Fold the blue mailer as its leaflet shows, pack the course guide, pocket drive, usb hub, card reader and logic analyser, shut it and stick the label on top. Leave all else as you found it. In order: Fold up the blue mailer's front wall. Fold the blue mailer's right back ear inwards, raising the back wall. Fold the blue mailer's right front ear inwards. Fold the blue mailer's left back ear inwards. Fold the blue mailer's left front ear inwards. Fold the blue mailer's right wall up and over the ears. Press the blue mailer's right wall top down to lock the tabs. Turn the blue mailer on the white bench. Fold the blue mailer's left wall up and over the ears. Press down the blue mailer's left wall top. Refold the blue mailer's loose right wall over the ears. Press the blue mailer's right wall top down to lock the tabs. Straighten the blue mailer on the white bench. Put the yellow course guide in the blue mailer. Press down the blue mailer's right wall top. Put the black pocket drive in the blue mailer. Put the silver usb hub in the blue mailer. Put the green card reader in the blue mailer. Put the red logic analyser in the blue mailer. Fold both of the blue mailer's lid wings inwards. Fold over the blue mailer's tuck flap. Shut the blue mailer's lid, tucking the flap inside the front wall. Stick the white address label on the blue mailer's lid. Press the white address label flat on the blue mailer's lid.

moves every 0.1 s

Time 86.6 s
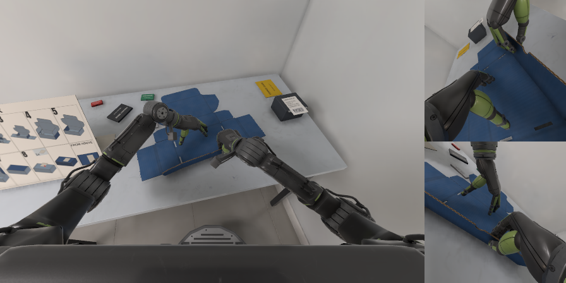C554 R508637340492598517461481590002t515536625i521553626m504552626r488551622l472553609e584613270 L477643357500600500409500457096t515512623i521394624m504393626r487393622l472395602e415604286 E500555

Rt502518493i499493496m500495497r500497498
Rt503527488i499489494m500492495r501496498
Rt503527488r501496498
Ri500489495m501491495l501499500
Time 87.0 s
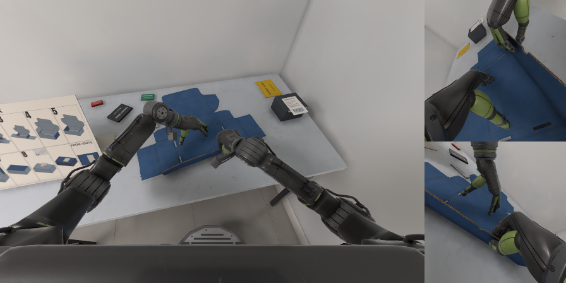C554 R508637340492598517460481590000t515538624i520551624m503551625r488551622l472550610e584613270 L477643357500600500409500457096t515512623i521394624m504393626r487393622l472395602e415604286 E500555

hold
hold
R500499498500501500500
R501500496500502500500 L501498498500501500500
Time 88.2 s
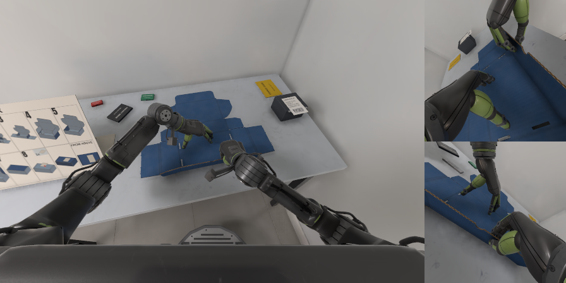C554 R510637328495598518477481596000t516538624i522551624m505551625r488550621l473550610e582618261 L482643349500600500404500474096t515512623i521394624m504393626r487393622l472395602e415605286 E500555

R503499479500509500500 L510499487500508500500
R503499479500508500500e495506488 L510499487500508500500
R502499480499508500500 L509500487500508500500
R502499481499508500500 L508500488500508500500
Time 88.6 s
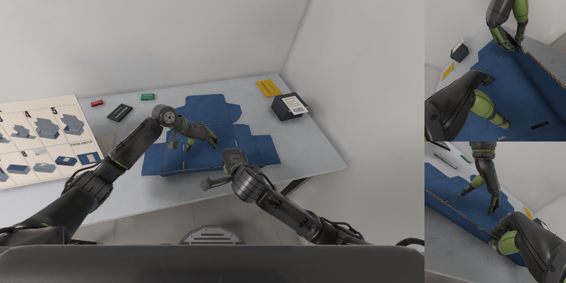C554 R511637319497598518489482598000t516538624i522551624m505551625r488550621l473550610e580620255 L486643344500600500401500486096t515512623i521394624m504393626r487393622l472395602e416605286 E500555

R501499482500507500500 L508499489500507500500
R501500484500506499500 L508499490500506500500
R500500487500505499500 L507499492500505500500
R500500489500505500500 L505499493500504500500
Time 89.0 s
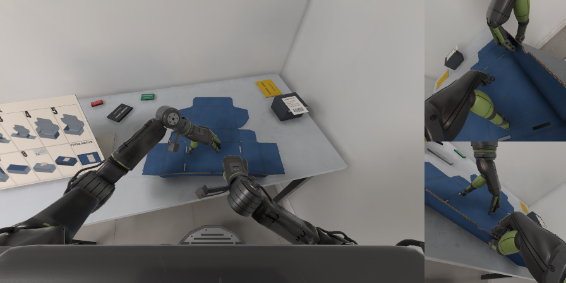C554 R512637313500598518497482598000t516538624i522551624m505551625r488550621l473550610e577622250 L489643341500600500400500494096t515512623i521394624m504393626r487393622l472395602e417606286 E500555

R500499493 L503499495500503500500
R500499495500502500500 L502499496
hold
hold
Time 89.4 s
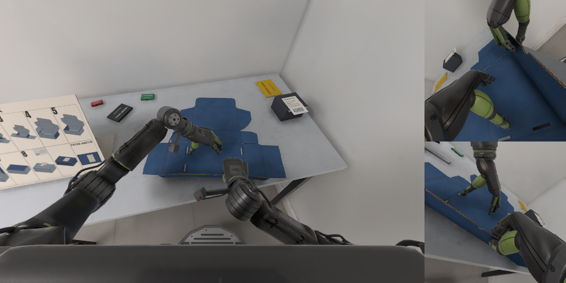C554 R512637312500598518500482598000t516538624i522551624m505551625r488550621l473550610e576623248 L490643340500600500400500496096t515512623i521394624m504393626r487393622l472395602e418606286 E500555

hold
Rt501514495i499495498m500495498r500498499 Lt500487501i500515501m500512499r500512500l500509505
Rt501500500i500499500m500499500r500499500
Rt500498500i500502500m500502500r500502500l500502500 Lt500487501i500512500m500512500r500511500l500509504
Rt500496500i500504500m500504500r500505500l500505500 Lm500513501r500511500l501510503
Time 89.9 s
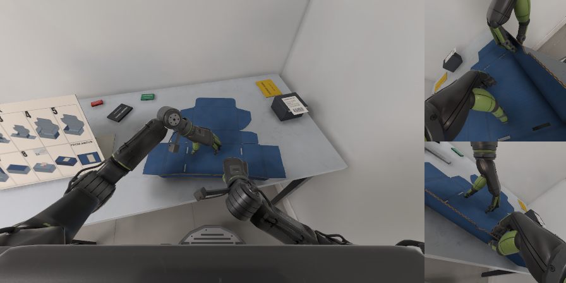C554 R512637312500598518500482598001t516536624i522552624m504552626r487551622l473550610e576623248 L490643340500600500400500496077t515500624i521410625m504406625r487406622l472405607e418606286 E500555

Rt500491499i501512500m500513500r501511500l500512500 Li500505500m500505500r500509500l500508502
Rt499478500i500520501m500523500r500521501l500526500 Li500505500m500505500r500504500l500505501
Rt499470501i499526502m500532500r500532500l500530501 Lt500497498m499503500r500502500
Rt500465500i499537501m500534500r500538500l500536495 Lt501500500i500503500m500503500
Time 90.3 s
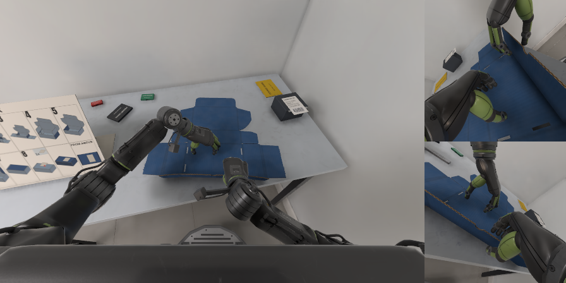C554 R512637312500598518500482598045t515515625i522573626m504576626r488574623l472576611e576623248 L490643340500600500400500496065t515495625i521415625m504414625r488414622l472413609e418606286 E500555

Rt500473498i499530499m500526500r500532499l499527492 Lt501485499i500510499m500506499
Rm500519499r500519499l500516493 Lt500495500i500502500m500501500
Ri500508498l500507496 Lt500484499i500506500m500504500
Ri500504499 Lt499505500i500494500m500498500
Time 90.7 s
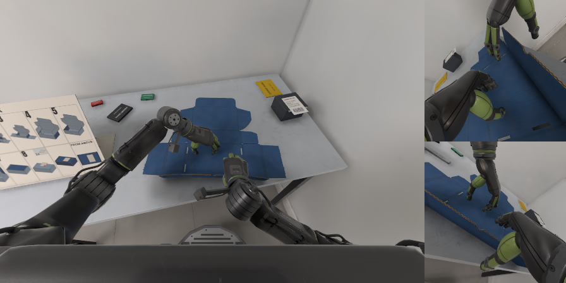C554 R512637312500598518500482598096t515489623i521602625m504604626r488606622l472603603e576623248 L490643340500600500400500496052t515486624i521420625m504418625r488415622l472413609e418606286 E500555

Rm500501500 Li500495500m500498500
hold
hold
hold
hold
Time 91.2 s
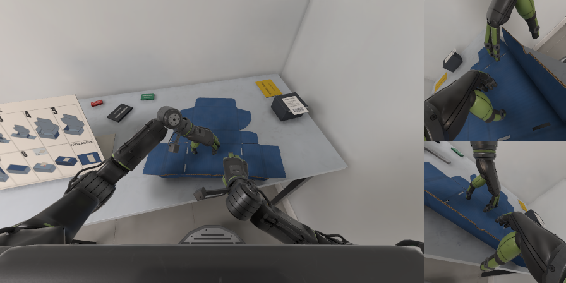C554 R512637312500598518500482598096t515488623i521605624m504606625r488606622l472602603e576623248 L490643340500600500400500496059t514490624i521416625m504416625r488415622l472413609e417606286 E500555

hold
hold
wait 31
R501490499
R501473499e493499513
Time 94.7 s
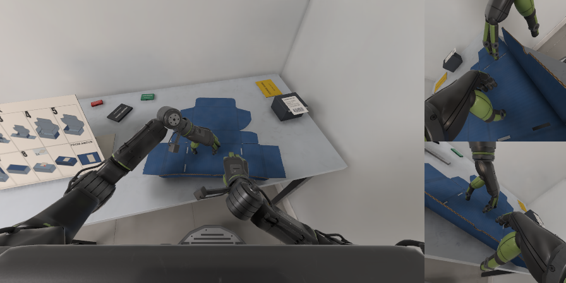C554 R512634312500598518500482598096t515488623i521605624m504606625r488606622l472603603e576623249 L490643340500600500400500496059t514490624i521416625m504416625r488415622l472413609e417606286 E500555

R505467500498502502500
R514474504495505506500
R522484506493507509500
R527489507491508511500
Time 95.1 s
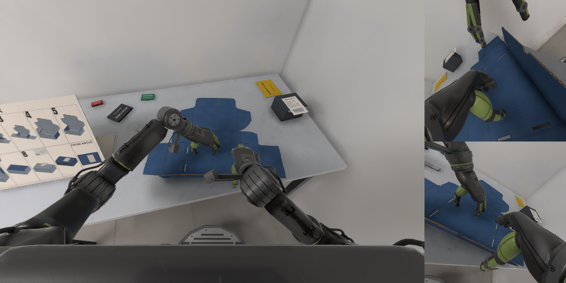C554 R518625313491599511508490599096t515488623i521605624m504606625r488606622l472603603e575623252 L490643340500600500400500496059t514491624i521416625m504416625r488415622l472413609e418606286 E500555

R529493506490509511500
R529494506491510512500
R528495507491510512500 L500490498500497499500
R528495507491510512500 L501475496500490498500
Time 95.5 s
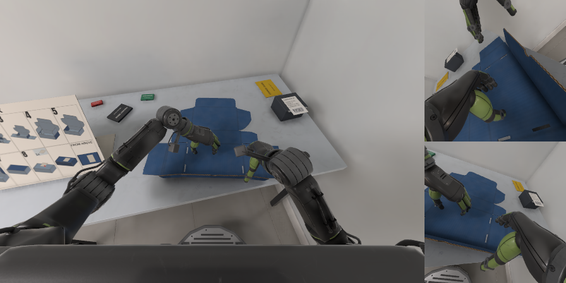C554 R530622316474597499523507597096t515488623i521605624m504606625r488606622l472603603e578622250 L490641339501600500400501493059t514491624i521416625m504416625r488415622l472413609e417606286 E500555

R528495506491510511500 L502467494501484497500e495503494
R528494505491509511500 L503468492501482497500
R527495507490509512500e510496505 L504476490501482498500
R524497510490510512500e515493508 L507485488501482498500
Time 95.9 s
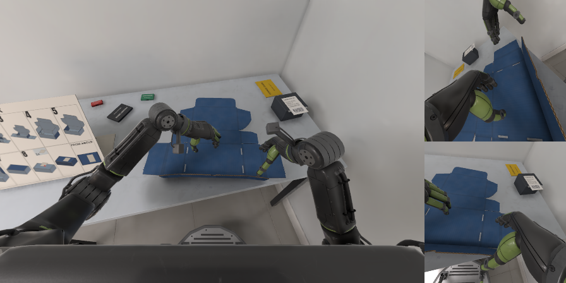C554 R541620319456590490533526591096t515488623i521605624m504606625r488606622l472603603e581621250 L492629336505600503406505467059t514491624i521416625m504416625r488415622l472413609e415607283 E500555

R520499514491510512500e515492509 L509490486501483498500
R515501515491509512500e514492509 L509491485501483498500
R513503516491509512500e513491509 L508491485501483498500
R513504516491510511500e513491509 L508491486501483498500
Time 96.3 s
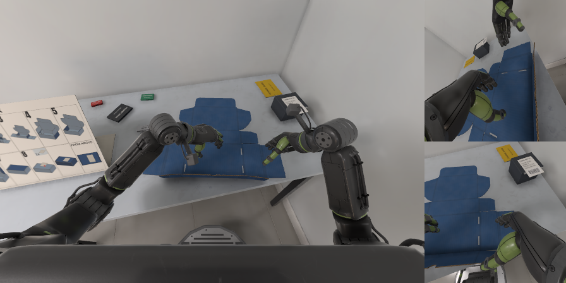C554 R547621326440578485539545581096t515488623i521605624m504606625r488606622l472603603e587618254 L495625330507600506418509444059t514491624i521416625m504416625r488415622l472413609e416612277 E500555

R512504517491510511500e512491509 L508491486501482498500
R512503517491510512500e511491509 L508492485502482498500
R512503516491510512500e511491509 L508491485502483499500
R511503516491509512500e511491509 L507491486501483499500
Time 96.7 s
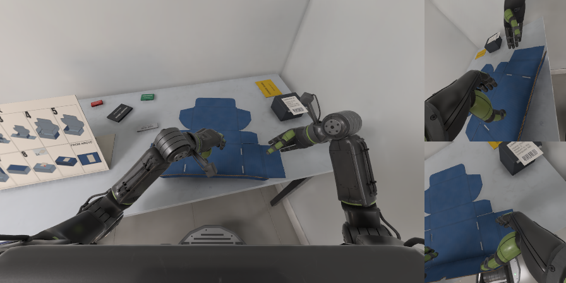C554 R551623333425564485540563567096t515488623i521605624m504606625r488606622l472603603e592614258 L499622325507599510435512425059t514491624i521416625m504416625r488415622l472413609e422617272 E500555

R512503516491509511500e508492510 L509493486501483498500
R512503516490510511500 L511495486502483498500e522508491
R512502516491510512500 L514498486502483499500e520505497
R511503515491510512500 L516502485503482499500e521504497
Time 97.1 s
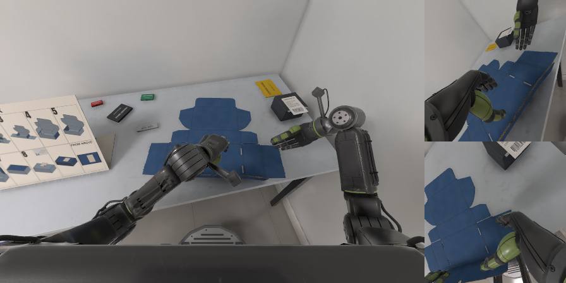C554 R556623341413547489535578552096t515488623i521605624m504606625r488606622l472603603e593612262 L504621320507599514457516411059t514491624i521416625m504416625r488415622l472413609e431620268 E500555

R511503515491510511500 L518505485503482499500
R510503515490509511500 L519506485503483499500
R510503515490509512500 L519505485503483500500
R510503516491510512500 L519505485503483500500
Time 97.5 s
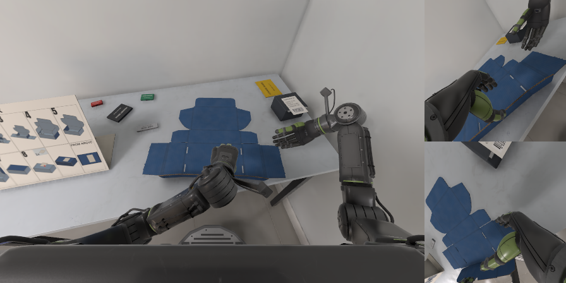C554 R561625348405530495526590535096t515488623i521605624m504606625r488606622l472603603e591611268 L513623314504598520482520404059t514491624i521416625m504416625r488415622l472413609e443623263 E500555

R508504517491510511500 L517508487503485499500e525501492
R504505520491510511500 L514514490502488499500e513499500
R500506522491510511500 L508523496501492500500
R497507523491510512500 L503532501501496500500
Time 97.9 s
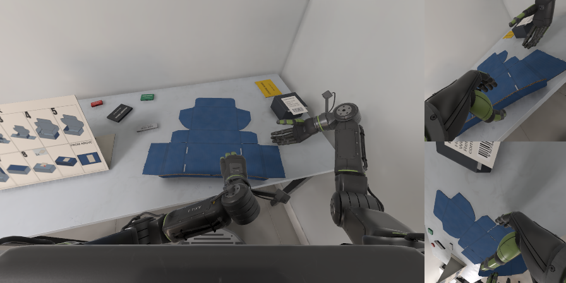C554 R562627358401513507514597519096t515488623i521605624m504606625r488606622l472603603e587609275 L518631311501597523498523403059t514491624i521416625m504416625r488415622l472413609e449624261 E500555

R497508523491510512500 L500530501
R497508522490510511500 L499515499
R496510520491509510500
R494514517493508509500
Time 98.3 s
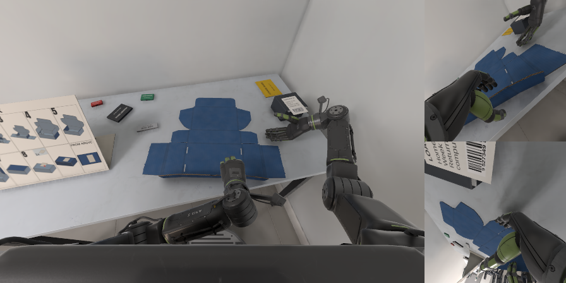C554 R561631367402498519498600504096t515488623i521605624m504606625r488606622l472603603e584605283 L518637311501597523498523403059t514491624i521416625m504416625r488415622l472413609e447625258 E500555

R493513511495505506500
hold
hold
hold
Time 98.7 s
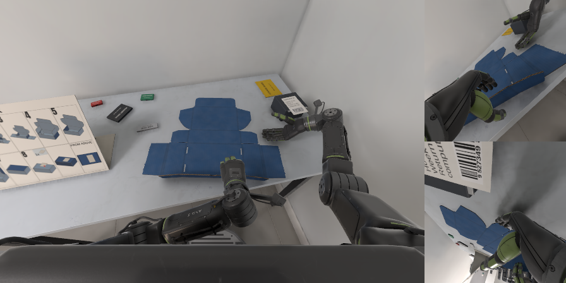C554 R560634370403495522495600501096t515488623i521605624m504606625r488606622l472603603e582604286 L518637311501597523498523403059t514491624i521416625m504416625r488415622l472413609e447625258 E500555

hold
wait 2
R498498498
hold
hold
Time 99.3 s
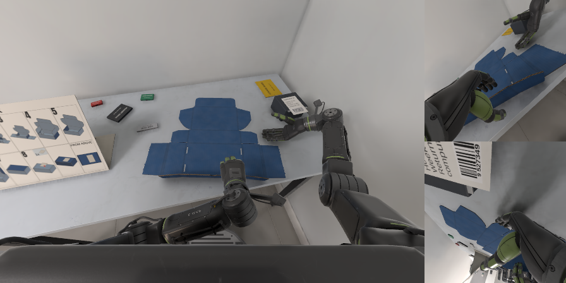C554 R560633369403495522495600501096t515488623i521605624m504606625r488606622l472603603e582604286 L518637311501597523498523403059t514491624i521416625m504416625r488415622l472413609e447625258 E500555

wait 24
Lt501495500i500505500m500505500r500505500l500506500
hold
Lt500495500i500505500m500505500r500505500l500506500
Lt500496500i500505500m500505500r500505500l500506500
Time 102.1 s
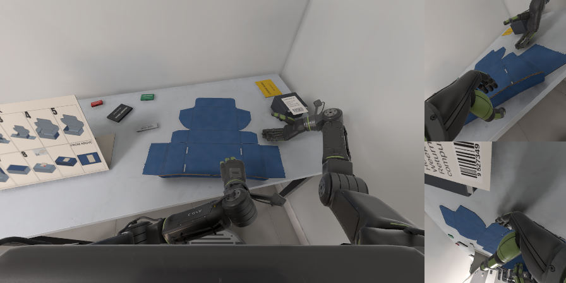C554 R559633369403495522495600501096t515488623i521605624m504606625r488606622l472603603e582604286 L518637311501597523498523403050t515486624i521421625m504421625r488420622l472419609e447625258 E500555

Lt500496500i500505500m500505500r500505500l500506500
Lt500496500i500505500m500505500r500506500l500506500
Lt500496500i500505500m500505500r500506500l500506500
Lt500496500i500505500m500505500r500506500l500505500
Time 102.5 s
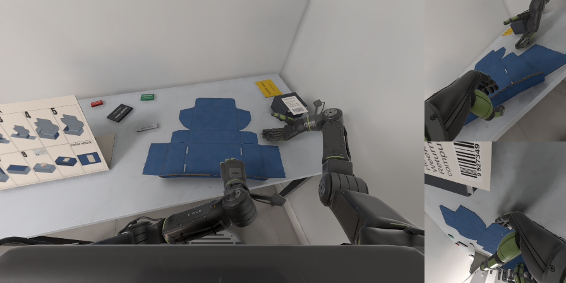C554 R559633369403495522495600501096t515488623i521605624m504606625r488606622l472603603e582604286 L518637311501597523498523403040t515482624i521426625m504426625r488426622l472426609e447625258 E500555

Lt500496500i500505500m500505500r500506500l500505500
Lt500495500i500505500m500505500r500506500l500505500
Lt500495500i500505500m500505500r500506500l500505500
Lt500495500i500505500m500505500r500506500l500505500
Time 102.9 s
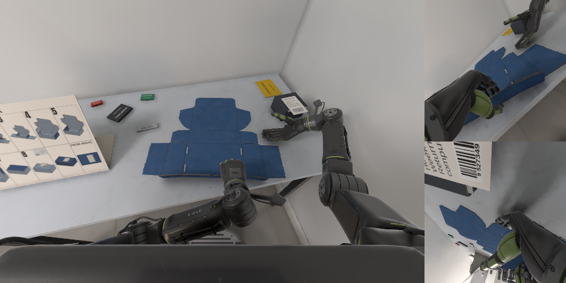C554 R559633369403495522495600501096t515488623i521605624m504606625r488606622l472603603e582604286 L518637311501597523498523403027t515476625i521434625m504434625r488435622l472434609e447625258 E500555

Lt500495500i500505500m500505500r500506500l500505500
Lt500495500i500505500m500505500r500506500l500505500
Lt500495500i500505500m500505500r500506500l500505500
Lt500495500i500505500m500505500r500506499l501505500
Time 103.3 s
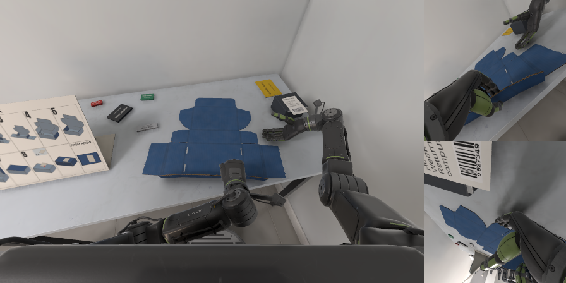C554 R559633369403495522495600501096t515488623i521605624m504606625r488606622l472603603e582604286 L518637311501597523498523403015t515470625i521440625m504440625r488442622l472440609e447625258 E500555

Lt500495500i500505500m500505500r500506499l501505500
Lt500494500i500505500m500505500r500505500l500505500
Lt500494500i500505500m500505500
Lt500494500i500505500m500505500l500502500
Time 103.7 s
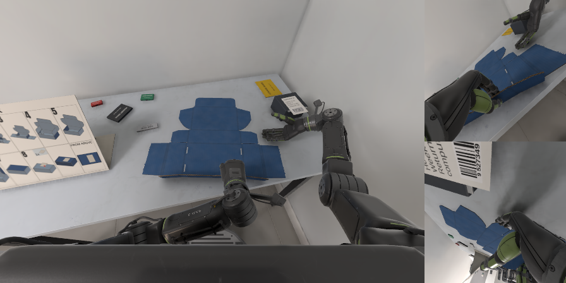C554 R559633369403495522495600501096t515488623i521605624m504606625r488606622l472603603e582604286 L518637311501597523498523403002t515464625i521446626m504446626r487448622l472446609e447625258 E500555

Lt500494498i500503499m500501499l500503500
Lt502482492i500508496m500503497r500504498
Lt503470485i499514492m500507495r501505497
Lt504467483i499516492m500509496r501506497
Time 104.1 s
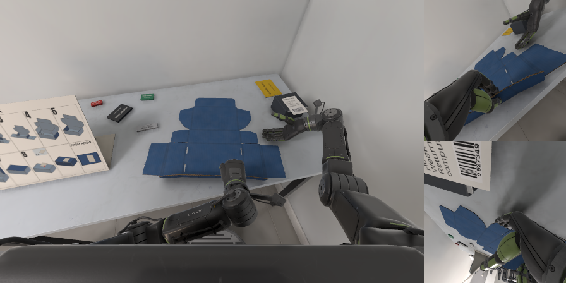C554 R559633369403495522495600501096t515488623i521605624m504606625r488606622l472603603e582604286 L518637311501597523498523403000t516461624i521448625m504448624r487449622l472449609e447625258 E500555

Li498516492l501502499
Lm501508496r501505498
Li501518492
L498496499500500498500i496517492r501502499
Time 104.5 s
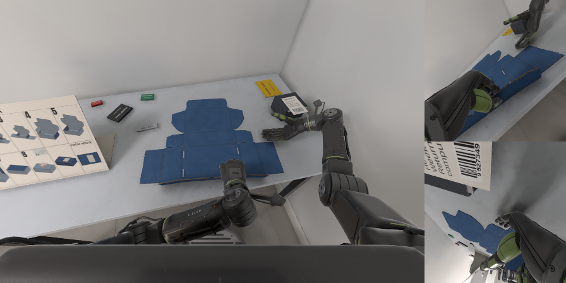C554 R559633369403495522495600501096t515488623i521605624m504606625r488606622l472603603e582604286 L518637311501597523498523403000t517460624i523448625m503449624r488451621l473451608e447625258 E500555

L497493499500500497500
L496490499500500496500
L496488498499500495500
L496488498499500495500
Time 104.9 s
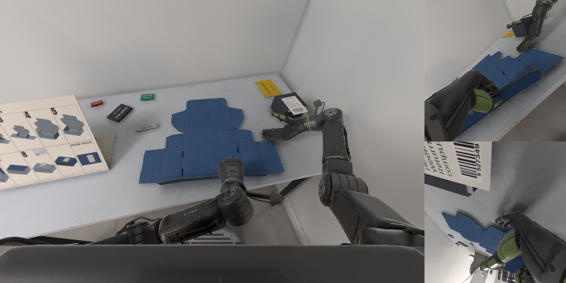C554 R559633369403495522495600501096t515488623i521605624m504606625r488606622l472603603e582604286 L517634311506597522499523403000t516460624i521448625m503449624r488450621l473451608e446625258 E500555

L495488499500500495500
L496489499500499496500
L497491499500499496500
L498494499t502469484i499518491
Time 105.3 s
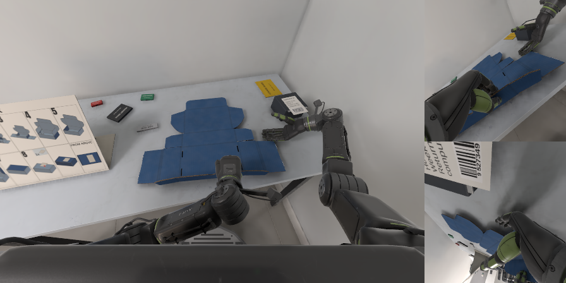C554 R559633369403495522495600501096t515488623i521605624m504606625r488606622l472603603e582604286 L516630311512597522500522402000t516460624i521448625m503449624r488450621l473451608e445625257 E500555

hold
Rl499502499
L499499499
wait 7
Rl501500500
hold
hold
hold
Rl499500500
Lt501470484r500502499l501501500
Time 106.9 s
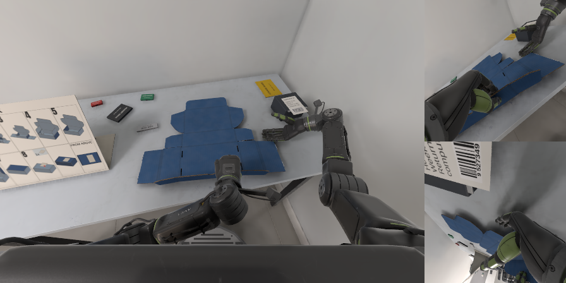C554 R559633369403495522495600501096t515488623i521605624m504606625r488606622l472604602e582604286 L516629311512597522500522403000t516460624i520448625m503449624r488450621l473451608e445625257 E500555

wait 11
Lt501470485r500501500l500502499
hold
hold
hold
Lr500503499
hold
hold
hold
hold
R499499497 L499498497501501499500
R499500494500499500500 L500497494501502498500
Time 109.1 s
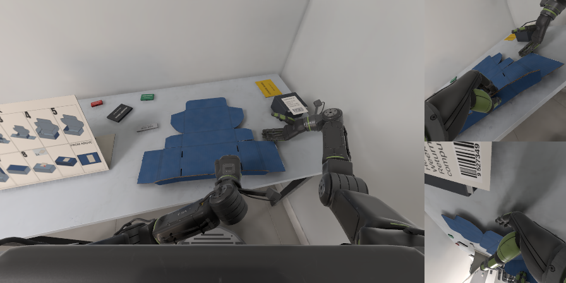C554 R559634369403495522495600501096t515488623i521605624m504606625r488606622l472603603e582605285 L516629310513597522500523403000t515460624i520448625m503449624r487450621l472452608e444625257 E500555

R499500492500498500500 L500497493500503498500
R499500492500498500500l500502499 L501498494500503498500
R498501492500498500500 L501498494501504498500
R498501492500498500500 L500498493501504498500
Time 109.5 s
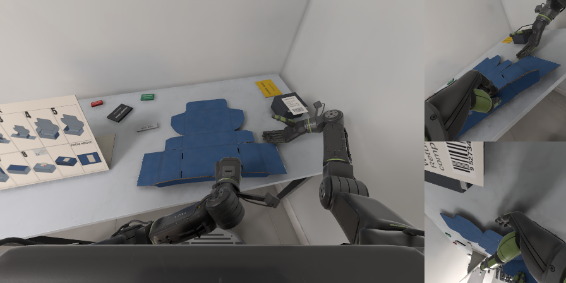C554 R559634366402495520495600501096t515488623i521605624m505605626r488606622l472604602e582606284 L517629308516596522495523403000t515460624i520447625m503449624r487451621l473452608e442625256 E500555

R498502491500498500500 L500497493500503498500
R499502491500498500500m499502499 L500497494500503498500
Rm498503499 L500498496
Rm498504498 L500499499500501500500t500471485i499520490m501506497l500499501
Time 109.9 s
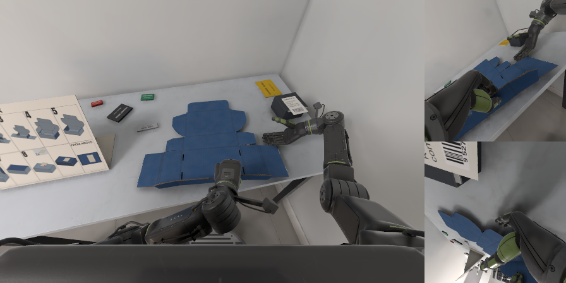C554 R559634364402495517495600502096t515488623i521605624m505603626r488606622l472605602e583607282 L517628306519596522492524403000t515460624i520447625m503449624r487451621l473453608e441625256 E500555

Rm498505498
Rm498506498
Rl500499500 L499499499
Rm499507498
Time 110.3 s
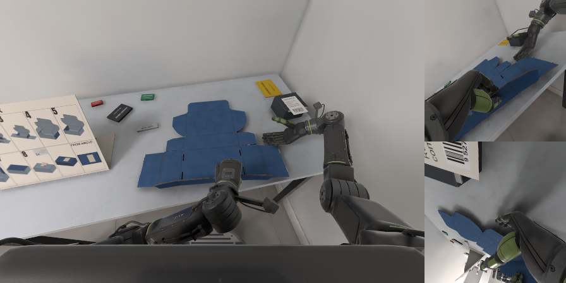C554 R559634364402495517495600502096t515488623i521605624m504604626r488606622l472604602e583607283 L517628306518596522492523403000t516460624i522447625m504449624r487451621l473451609e441625256 E500555

hold
Rm499507498l500499501
hold
hold
